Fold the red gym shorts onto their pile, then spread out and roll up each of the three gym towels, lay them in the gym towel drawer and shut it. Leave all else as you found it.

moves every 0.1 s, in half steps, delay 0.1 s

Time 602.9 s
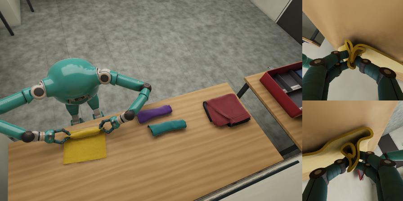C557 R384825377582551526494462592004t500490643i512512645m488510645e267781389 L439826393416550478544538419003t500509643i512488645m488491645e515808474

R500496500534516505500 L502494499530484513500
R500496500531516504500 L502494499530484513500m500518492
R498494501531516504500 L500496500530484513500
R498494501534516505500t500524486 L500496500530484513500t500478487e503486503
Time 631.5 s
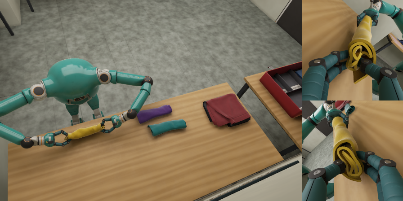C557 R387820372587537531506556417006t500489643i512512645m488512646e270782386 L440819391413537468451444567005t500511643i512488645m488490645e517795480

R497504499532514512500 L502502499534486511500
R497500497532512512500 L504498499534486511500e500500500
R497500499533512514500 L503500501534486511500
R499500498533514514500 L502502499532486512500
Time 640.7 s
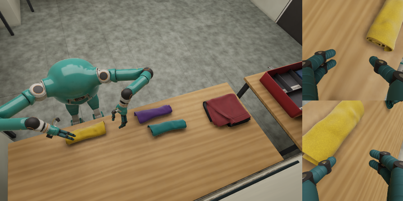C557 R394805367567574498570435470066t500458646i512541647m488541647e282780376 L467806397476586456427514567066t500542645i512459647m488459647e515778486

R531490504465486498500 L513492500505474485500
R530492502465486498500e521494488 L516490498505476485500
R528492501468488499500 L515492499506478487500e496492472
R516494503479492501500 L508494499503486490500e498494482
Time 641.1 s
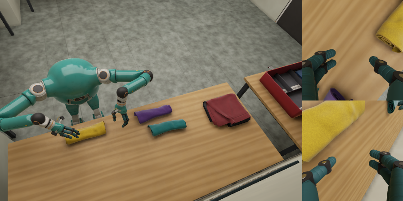C557 R401802367569571486571430495066t500458646i512541647m488541647e287779373 L470805397493590457418519553066t500542645i512459647m488459647e515778480

R505498502
hold
hold
B500501499
B498503495
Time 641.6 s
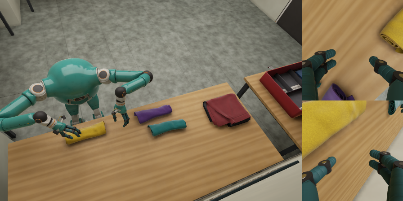C557 R402802368569571483572430501066t500458646i512541647m488541647e289779372 L471804397498590457416522550066t500542645i512459647m488459647e515777478

B496506489
B494510482
B492514476
B490518471
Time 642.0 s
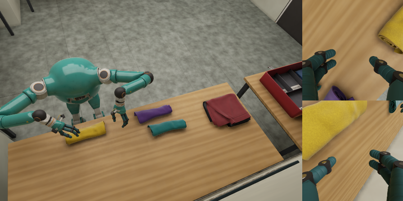C557 R399802369568571481572430498066t500458646i512541647m488541647e288779377 L469804396496590457418522553066t500542645i512459647m488459647e516777476

B489521466
B487523460
B485526455
B484529451
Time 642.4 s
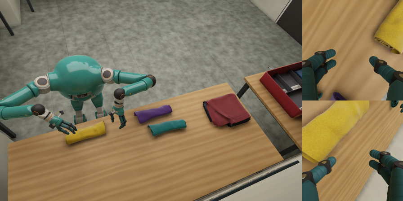C557 R393802375566571473571430490066t500458646i512541647m488541647e283779394 L466804394492590458425522562066t500542645i512459647m488459647e521777468

B483531448
B483533445
B482536441
B480538438
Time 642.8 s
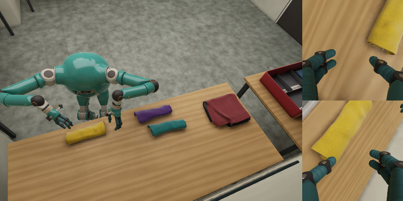C557 R385802385560570463568430479066t500458646i512541647m488541647e279779420 L459804392485590460436522573066t500542645i512459647m488459647e526777457

L503500501 B479539436
B480539435
B480539433
B479540432
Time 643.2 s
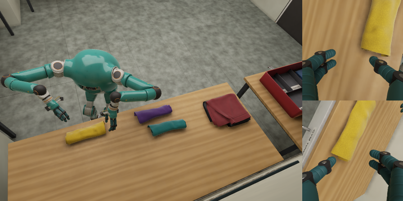C557 R377802398552570452563430466066t500458646i512541647m488541647e281779453 L452804390477590464451522585066t500542645i512459647m488459647e529777442

B479541432
B479540433
B480539435
B480538436
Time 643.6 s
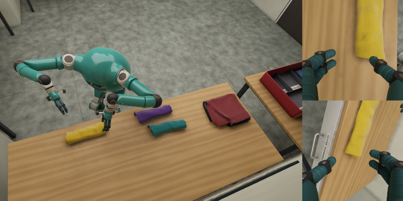C557 R372802414541571442555430454066t500458646i512541647m488541647e288779487 L444804391470590469469522593066t500542645i512459647m488459647e530777425

B481537439
B481535442
B482533445
B484531448
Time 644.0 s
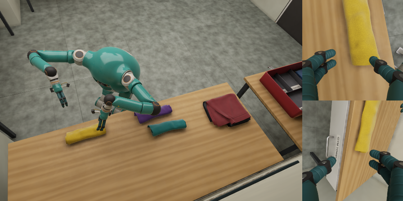C557 R371802428530571436545430445066t500458646i512541647m488541647e302779516 L436804392465590475487522597066t500542645i512459647m488459647e527777410

B485528452
B486525457
B487523462
B489520467
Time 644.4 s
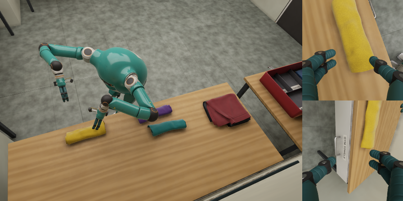C557 R371802439520571432537430439066t500458646i512541647m488541647e316779537 L431804394462590480501522598066t500542645i512459647m488459647e523777398

B491516472
B493513477
B495509484
B496506490
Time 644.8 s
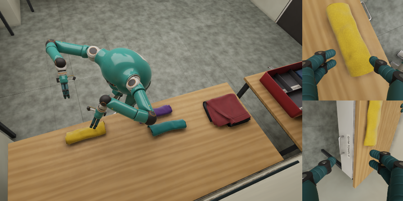C557 R372802445515571431532430436066t500458646i512541647m488541647e326779548 L428804396461590483508522597066t500542645i512459647m488459647e520777392

hold
hold
hold
hold
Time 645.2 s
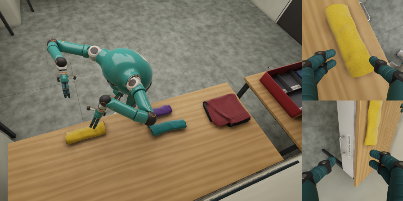C557 R372802446514571431531430435066t500458646i512541647m488541647e328779550 L428804396460590484510522597066t500542645i512459647m488459647e520777391

hold
R488526491501498497500t500503500i500497500m500497500
R475554484502498495500t500505500i500495500m500495500
R469568479502498493500
